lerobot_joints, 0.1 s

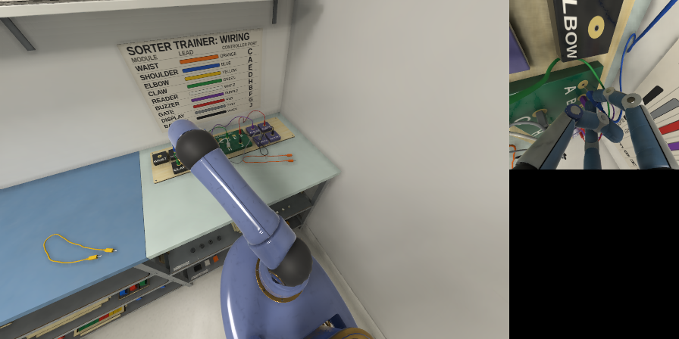R joints -25 51 -19 73 -32 33 68, 759 46 64, 57 -38 -73, 66 -32 68, 16, tips 0 28 99, 10 0 142, -10 -1 144. Torso joints 455. Base. Camera 9 118 654, 57 -28 -77, -44 -90 0
{"j1.pos": -25.3, "j2.pos": 50.7, "j3.pos": -19.3, "j4.pos": 72.6, "j5.pos": -32.3, "j6.pos": 33.0, "j7.pos": 68.3, "grip.pos": 11, "thumb_x.pos": 0.0, "thumb_y.pos": 27.8, "thumb_z.pos": 99.4, "index_x.pos": 10.3, "index_y.pos": 0.5, "index_z.pos": 142.5, "middle_x.pos": -10.2, "middle_y.pos": -0.5, "middle_z.pos": 143.8, "t1.pos": 454.5, "forward.pos": 0.0, "left.pos": 0.0, "turn_left.pos": 0.0}

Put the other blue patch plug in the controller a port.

{"j1.pos": -25.3, "j2.pos": 50.7, "j3.pos": -19.2, "j4.pos": 72.6, "j5.pos": -32.2, "j6.pos": 33.1, "j7.pos": 68.2, "grip.pos": 1, "thumb_x.pos": 0.0, "thumb_y.pos": 27.7, "thumb_z.pos": 99.7, "index_x.pos": -3.7, "index_y.pos": -1.9, "index_z.pos": 135.3, "middle_x.pos": 4.8, "middle_y.pos": -2.4, "middle_z.pos": 136.3, "t1.pos": 454.5, "forward.pos": 0.0, "left.pos": -0.2, "turn_left.pos": 0.0}
